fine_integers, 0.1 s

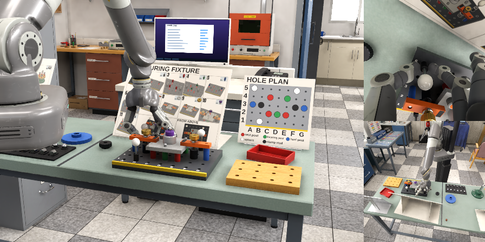R 389 442 25, 4 0 -100, 98 -18 4, 16, tips 0 -21 175, 30 100 175, 0 18 178, -30 96 176. Base. Camera 237 -870 440, 20 94 -26, 98 -21 1
38949,44166,2514,23887,19951,446,1596,0,-2098,17505,3034,9991,17465,0,1828,17768,-3034,9604,17602,0,0,0

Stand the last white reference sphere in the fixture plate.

38960,44171,2521,23889,19950,446,3814,0,-3264,17505,3034,11406,16605,0,2948,17768,-3034,11317,16593,0,1,0
